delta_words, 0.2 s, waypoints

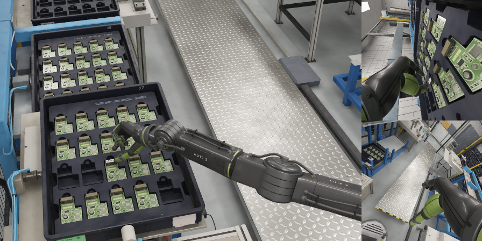R 637 750 1119, 0 100 0, -23 0 97, 96, tips 15 -12 123, 21 106 124, 4 106 125, -13 107 122, -28 104 102. L -192 947 1073, -72 69 -9, 23 12 -97, 14, tips 15 -27 125, 15 -68 125, 7 -43 74, -10 -40 66, -21 -39 59. Camera 1018, -1 61 79, 100 1 0

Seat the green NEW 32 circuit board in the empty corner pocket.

R right 0 tipaway 0 L left 4 down 6 away 1 tipaway 0 close 1t500499500i500501500m500500500r500500500l500500500
